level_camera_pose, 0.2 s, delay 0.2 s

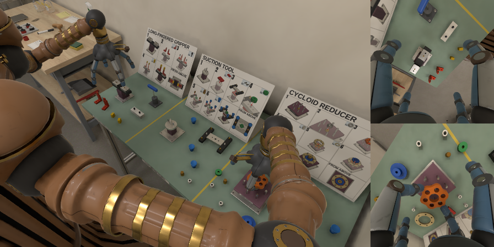R 232 785 431, 0 100 0, 69 0 72, 68, tips 0 -42 178, 115 0 177, 0 46 178, -115 0 177. L -416 685 1018, 0 100 0, 59 0 -81, 195, tips 0 110 179, 110 0 179, 0 -110 179, -110 0 179. Base. Camera 900, -4 73 68, 100 6 0
R558696358500600500569500572068t500500500i500500500m500500500r500500500 L396671504500600500559500419195t500500500i500500500m500500500r500500500 B500500500

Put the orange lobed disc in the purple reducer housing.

R558699357497600498569503572054t500523490m500465485r499500499 L396671505500600500559500419195
